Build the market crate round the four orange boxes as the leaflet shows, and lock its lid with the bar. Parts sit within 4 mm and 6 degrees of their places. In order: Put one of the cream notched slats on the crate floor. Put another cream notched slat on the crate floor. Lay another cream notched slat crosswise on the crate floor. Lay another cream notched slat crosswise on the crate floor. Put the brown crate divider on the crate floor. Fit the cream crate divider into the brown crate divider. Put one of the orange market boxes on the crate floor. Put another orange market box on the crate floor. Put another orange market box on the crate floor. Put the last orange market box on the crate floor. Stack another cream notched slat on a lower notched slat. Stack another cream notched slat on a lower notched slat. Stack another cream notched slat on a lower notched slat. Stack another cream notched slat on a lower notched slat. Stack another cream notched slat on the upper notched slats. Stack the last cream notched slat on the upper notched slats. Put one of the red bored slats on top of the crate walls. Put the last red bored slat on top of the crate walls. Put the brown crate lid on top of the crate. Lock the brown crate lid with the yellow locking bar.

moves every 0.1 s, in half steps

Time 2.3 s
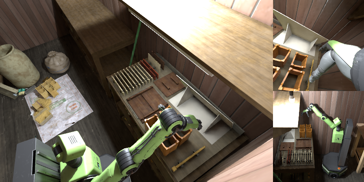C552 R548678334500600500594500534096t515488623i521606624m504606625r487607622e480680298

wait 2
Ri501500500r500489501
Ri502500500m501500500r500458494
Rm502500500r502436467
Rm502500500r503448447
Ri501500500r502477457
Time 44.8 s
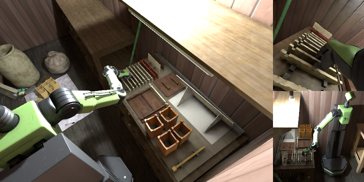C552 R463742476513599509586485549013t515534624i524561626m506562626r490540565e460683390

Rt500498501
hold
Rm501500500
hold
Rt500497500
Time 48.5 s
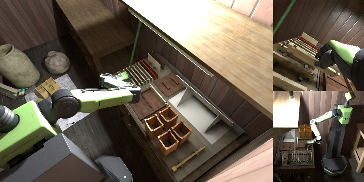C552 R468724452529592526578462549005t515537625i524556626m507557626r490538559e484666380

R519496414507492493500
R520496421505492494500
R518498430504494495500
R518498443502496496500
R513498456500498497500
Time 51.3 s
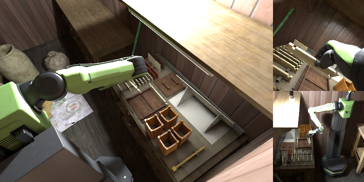C552 R473696433532589532572456553005t515537625i524556626m507557626r490538559e493619381

hold
R503520483496502505500
R510542466490502510500
R517562448485504513500
R521570440483506515500
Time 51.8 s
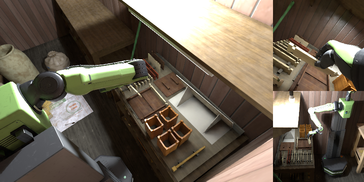C552 R475704427527593526576463554005t515537625i524556626m507557626r490538559e494622377

R522578435482510516500
R523580434482510516500
R523576436483510515500
R523570444487510512500
R515562457488508511500
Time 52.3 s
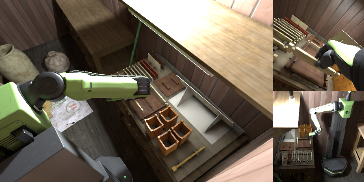C552 R481724410516598509584481551005t515537625i524556626m507557626r490538559e496631361

R510552470491506509500
R505530484495504504500
hold
hold
hold
hold
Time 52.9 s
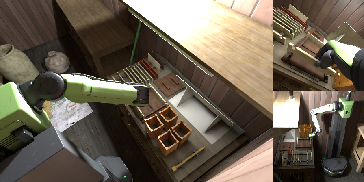C552 R483731406513599505586486549005t515537625i524556626m507557626r490538559e495636355

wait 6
R500500500
R503500500
hold
R502500499
R500504500
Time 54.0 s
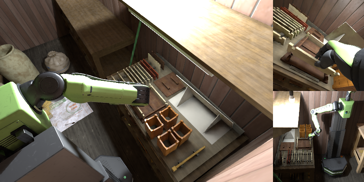C552 R483731406513599505586486549005t515537625i524556626m507557626r490538559e495636355

R500508500498500501500
R500512500
R500516500500500503500
R501516502500500503500
R501516502500500503500
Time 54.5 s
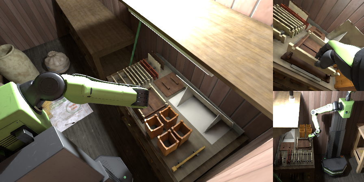C552 R483734406511599504586489549005t515537625i524556626m507557626r490538559e494638354

R500516500498500501500
R502516499497500502500
R500516500
R500516500500500503500
R500510500500500503500
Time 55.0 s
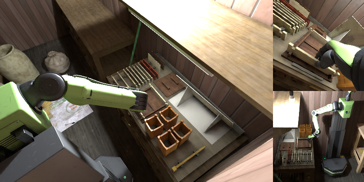C552 R484739406509600502587491549005t515537625i524556626m507557626r490538559e493642352

R500504500
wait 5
Rt500505499i499497499m500498499
R500498500t499500500i500499500m500499500
R500496500t500499500i500502500m500502500
R500494500t500497500i500503500m500503500
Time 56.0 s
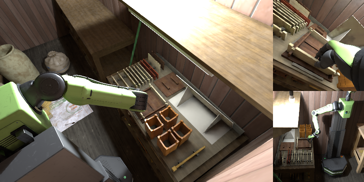C552 R484739406508600502586492549007t515535625i525557626m507557626r490538559e493642352

R499480498503500498500t500497500i500504500m500504500
R500468503505498496500t500496500i500504500m500504500
R505464524506494495500t500498500r500501503
R514470549505488494500m500501499r500501504
R518482573505484494500t500501499r500501504
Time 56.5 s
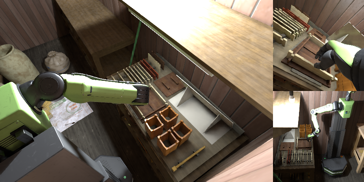C552 R485732411512599507584487553016t515532625i524562626m507562626r490538561e495635358

R522490585504482492500r500502504
R522494585504484495500i499499500
R522494578504486495500r500501502
R517494564502488496500
R514494549502490496500
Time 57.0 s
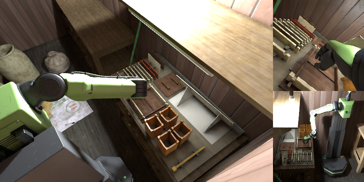C552 R490731431515598511575481563014t515532624i524561626m507562625r490540566e493636365

R508494529
hold
hold
hold
hold
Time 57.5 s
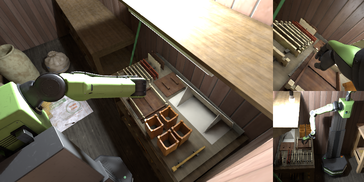C552 R491730435516598512574480565014t515532624i523561626m507562625r490540566e492636367

hold
B503500499
B510500496
B522500491
B534500487
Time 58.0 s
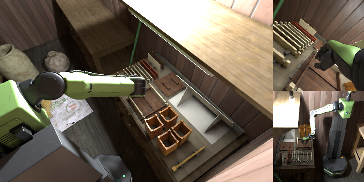C552 R491730437516598512575480563014t515532624i523561626m507562625r490540566e491636369

B545499483
B553499479
R498502501 B561499477
B566499475
B569498473
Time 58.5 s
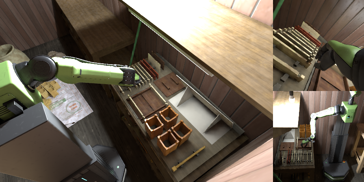C552 R483730454517598511580480557014t515532624i523561626m507562625r490540566e479636384

B569498472
B568498474
B564499476
B559499477
B550499480
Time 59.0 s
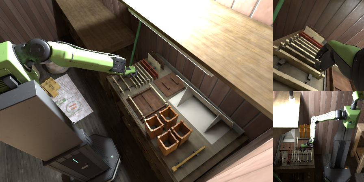C552 R477730473518598509584480550014t515532624i523561626m507562625r490540566e466636404

B541499483
R500498497 B530499489
B518500493
hold
hold
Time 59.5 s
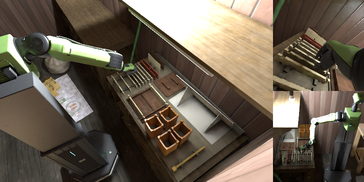C552 R476730479518598508586480547014t515532624i523561626m507562625r490540566e462636412

hold
hold
hold
hold
hold
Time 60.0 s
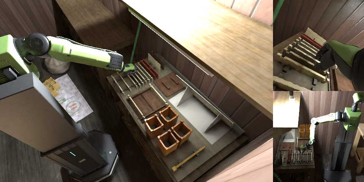C552 R476730479518598508586480547014t515532624i523561626m507562625r490540566e462636412

hold
hold
R500504500
R498514501e500514500
R498520501e501520502
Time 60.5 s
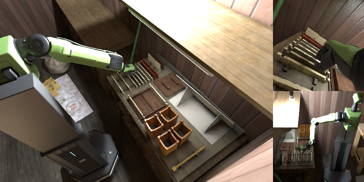C552 R476732479518598508586480547014t515532624i523561626m507562625r490540566e462637412

R499516498e503516500
hold
hold
R500498500
hold
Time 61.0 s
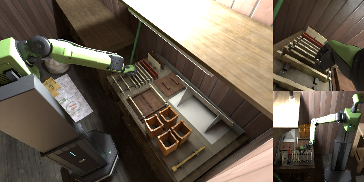C552 R476733478518598508586480547014t515532624i523561626m507562625r490540566e462639412

hold
hold
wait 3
R498502501
R500508510500498503500
R501516519
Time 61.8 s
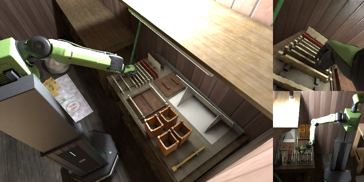C552 R476734480517598508586481548014t515532624i523561626m507562625r490540566e462640412

R502520523500498503500
R499520523501498504500
R501524514498498504500
R500528507498498504500
R500524503498500504500
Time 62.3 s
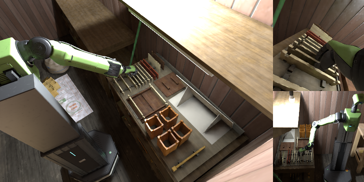C552 R476741484514599507586485549014t515532624i523561626m507562625r490540566e457648412

R500516500
R500510500498500501500
R500504500
Rm500500501
Rt500498501
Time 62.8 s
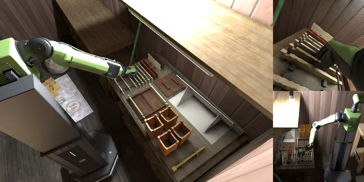C552 R476742484513599507586485549013t515533624i523561626m507561625r490540566e456650412

hold
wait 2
Rt500504500i500494500m500496500
Rt500505500m500495500
Rt500506500i500493500m500495500
Rt500502500m500495500
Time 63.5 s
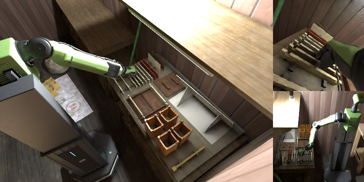C552 R476742484513599507586485549007t515535625i524557626m507557626r490540566e456650412

Rt500503499i500496499m500499499
Rt501508497i499495497m500497498r500500499
Rt501511496i499494497r500500497
hold
Rm499497498r500500497
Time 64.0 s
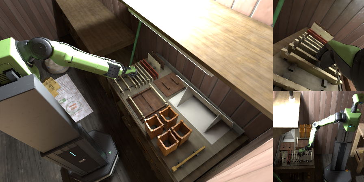C552 R476743484513599507586485549005t515536624i524556626m507557625r490540563e455650412

Rr500500497
hold
Rm500496499r500499499
Rt501508498i499496499r500498499
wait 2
R500500500r500499499
hold
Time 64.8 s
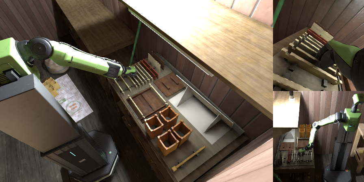C552 R476743484513599507586485549005t515536624i525556626m507557625r490538559e455650412

hold
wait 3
R500482500502500499500
R500462500504500495500
R500442500507500493500
R494436499509500491500
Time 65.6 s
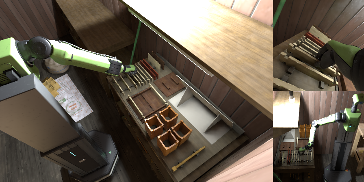C552 R476736484516598509585482549005t515536625i525556626m507557625r490538559e460644413

R476442508507506490500
R457454519505514489500
R439464532501522492500
R430470536499528496500
R428474537497534500500
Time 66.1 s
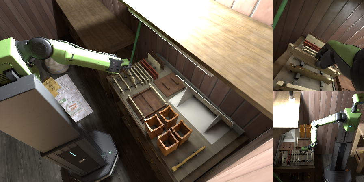C552 R465724489525596510590473536005t515536625i525556626m507557625r490538559e457647416

R431476538498536504500
R439478535496534505500
R446478532495532506500
R456480525495526506500
R467484519496520505500
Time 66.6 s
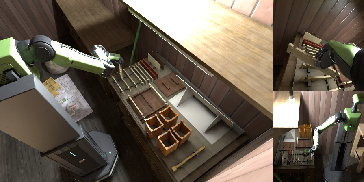C552 R450719497521598499597479509005t515536625i525556626m507557625r490538559e442662427

R483490507
R494496502
hold
hold
hold
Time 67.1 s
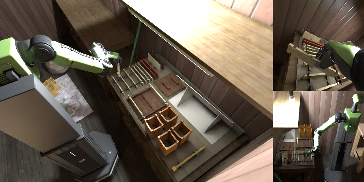C552 R448717498520598498598480505005t515536625i525556626m507557625r490538559e439663429

hold
hold
hold
B501500498
B503500492
